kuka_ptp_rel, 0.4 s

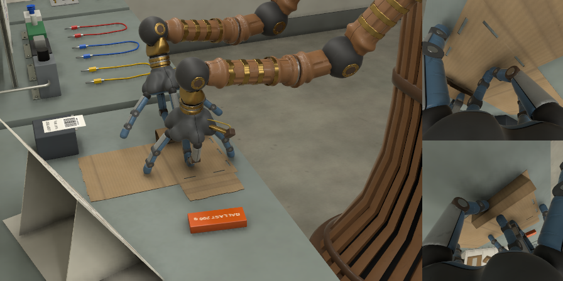R joints 24 31 -40 78 42 -98 -77, 717 -115 39, -4 37 -93, -10 92 38, 31, tips 0 -25 179, 146 0 158, 0 26 179, -145 0 158. L joints -42 33 49 77 -11 -100 -94, 717 41 18, 0 -24 -97, 0 97 -24, 0, tips 0 3 176, 115 0 177, 0 -9 179, -116 0 177. Torso joints 463. Base. Camera 1083 1423 847, -26 -84 -47, -95 32 -4

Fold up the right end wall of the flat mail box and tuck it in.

R: PTP_REL {A1 -1.91, A2 1.67, A3 -3.79, A4 0.64, A5 -5.99, A6 -1.92, A7 1.42}
R: GRIP(15.8)
R: SET_middle({middle_x -0.6, middle_y -1.3, middle_z -0.3})
